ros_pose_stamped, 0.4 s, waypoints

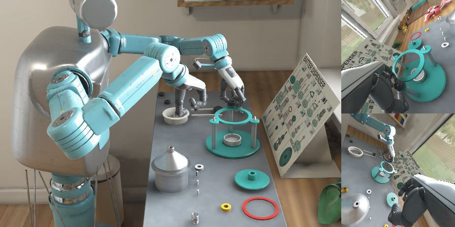R 450 -291 273, 0 0 -100, 77 64 0, 13, tips 17 27 106, 17 67 108, 6 43 74. L 598 62 127, 0 1 -100, -68 73 1, 18, tips 16 -24 107, 17 -70 108, 6 -43 71. Base. Camera 437 -1473 865, -3 89 -45, 100 2 -3
right_pose: {position: {x: 0.4499, y: -0.2912, z: 0.2728}, orientation: {x: 0.424, y: 0.906, z: 0.001, w: 0.000}}
right_gripper: {position: 0.0135}
right_thumb: {thumb_x: 0.0171, thumb_y: 0.0268, thumb_z: 0.1063}
right_index: {index_x: 0.0172, index_y: 0.0670, index_z: 0.1081}
right_middle: {middle_x: 0.0064, middle_y: 0.0435, middle_z: 0.0742}
left_pose: {position: {x: 0.5984, y: 0.0623, z: 0.1270}, orientation: {x: -0.364, y: 0.931, z: 0.005, w: 0.002}}
left_gripper: {position: 0.0181}
left_thumb: {thumb_x: 0.0165, thumb_y: -0.0236, thumb_z: 0.1068}
left_index: {index_x: 0.0168, index_y: -0.0699, index_z: 0.1081}
left_middle: {middle_x: 0.0065, middle_y: -0.0435, middle_z: 0.0711}
base: {forward: 0.0000, left: 0.0000, turn_left: 0.000}

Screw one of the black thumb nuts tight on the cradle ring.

right_pose: {position: {x: 0.4500, y: -0.2913, z: 0.2724}, orientation: {x: 0.424, y: 0.906, z: 0.000, w: 0.000}}
right_gripper: {position: 0.0134}
right_thumb: {thumb_x: 0.0170, thumb_y: 0.0272, thumb_z: 0.1063}
right_index: {index_x: 0.0171, index_y: 0.0669, index_z: 0.1080}
right_middle: {middle_x: 0.0063, middle_y: 0.0435, middle_z: 0.0744}
left_pose: {position: {x: 0.5958, y: 0.0624, z: 0.1264}, orientation: {x: -0.726, y: 0.688, z: 0.003, w: -0.003}}
left_gripper: {position: 0.0125}
left_thumb: {thumb_x: 0.0176, thumb_y: -0.0292, thumb_z: 0.1061}
left_index: {index_x: 0.0179, index_y: -0.0646, index_z: 0.1074}
left_middle: {middle_x: 0.0065, middle_y: -0.0435, middle_z: 0.0741}
